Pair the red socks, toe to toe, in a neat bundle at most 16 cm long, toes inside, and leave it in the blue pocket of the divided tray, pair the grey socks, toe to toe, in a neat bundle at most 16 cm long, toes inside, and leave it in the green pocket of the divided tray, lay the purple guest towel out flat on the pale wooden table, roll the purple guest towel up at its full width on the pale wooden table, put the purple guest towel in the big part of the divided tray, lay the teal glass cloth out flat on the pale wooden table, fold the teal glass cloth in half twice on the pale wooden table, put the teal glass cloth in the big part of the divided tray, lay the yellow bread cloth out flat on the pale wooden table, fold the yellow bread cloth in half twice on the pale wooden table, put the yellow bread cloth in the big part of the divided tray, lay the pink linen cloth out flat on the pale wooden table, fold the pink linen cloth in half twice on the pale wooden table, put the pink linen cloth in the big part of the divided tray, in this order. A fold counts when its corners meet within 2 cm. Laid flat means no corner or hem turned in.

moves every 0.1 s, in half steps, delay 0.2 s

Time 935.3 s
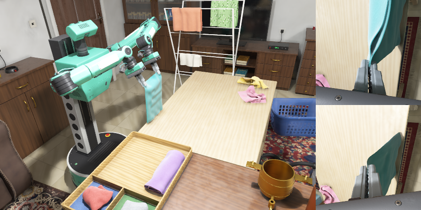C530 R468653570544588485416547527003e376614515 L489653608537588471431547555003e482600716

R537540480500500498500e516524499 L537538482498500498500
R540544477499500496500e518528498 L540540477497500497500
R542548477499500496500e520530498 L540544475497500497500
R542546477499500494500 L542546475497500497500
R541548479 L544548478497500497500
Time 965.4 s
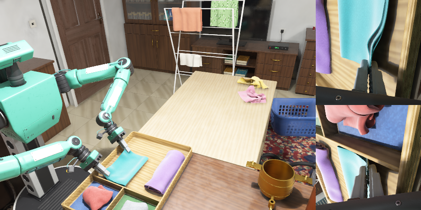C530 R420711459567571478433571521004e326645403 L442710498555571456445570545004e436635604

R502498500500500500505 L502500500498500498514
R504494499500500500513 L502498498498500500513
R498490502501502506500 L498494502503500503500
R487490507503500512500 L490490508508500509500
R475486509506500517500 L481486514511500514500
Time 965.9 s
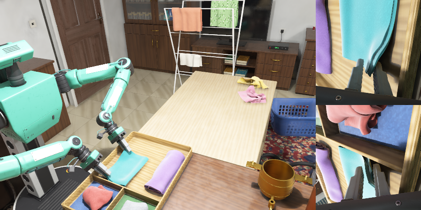C530 R421710459566572478432570522017e327644403 L443710498554572456444570545017e436634604

R470486511506500519505 L475484516512500518506
R477480507507500521500 L478480513514500517500
R487474505507500523505 L486474511514500517505
R493462504507500523500 L493462508514500519500
R493454504507500521500e502456510 L495452507514500519500
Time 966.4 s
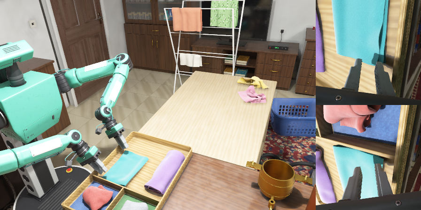C530 R416705460553583483421555526027e326637404 L438705501543583464435556552028e434627605

R495454503506500517500 L495452505513500514500e487460497
R497464503505500513500 L495462503508500509500e491468496
R498480500 L498478500505500505500
R500494500500500502506 L500494502503500503505
hold
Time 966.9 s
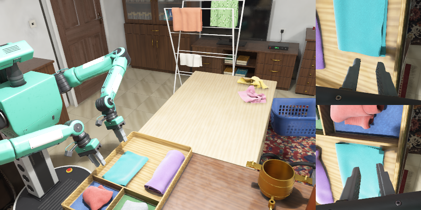C530 R415695461541590487414543528027e326629405 L437694502533590472430543557028e432618605

hold
R498500500500500500497 L498500500
hold
hold
L498500500500500498503
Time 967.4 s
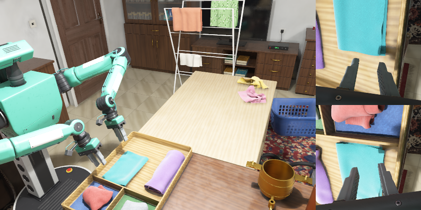C530 R415695461541590487414543528030e327630405 L438694502532591473430542557033e432619605

hold
hold
R498492500500498502500 L505492505501492504500
R498480502501496506505 L512482508502484508503
R498466500502492510500 L519468512504474509497
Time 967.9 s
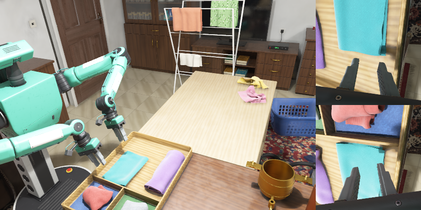C530 R415695461540591487414542527030e326629405 L438694503533591474428542556036e432618605

R498460500503490514503 L522462516506468511500
R496456499503490514500 L523458520507466513500
R492458502503490514504 L523462524507466515500
R492464502503490516500 L527466529505466515500
R494470501503490516500 L527474531505466515504e493486504
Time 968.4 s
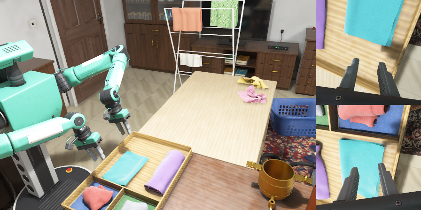C530 R414684461531595492408532521034e326625406 L444684507528595486412531536033e431614605

R496474501503488514500 L527484533505466513500
R494478499503488512500 L526492533504464509500
R493486497500488508505 L526498533499464506500
R493490497499488506503 L530500535495464503500
R493490497499486506500 L531502538492464502500
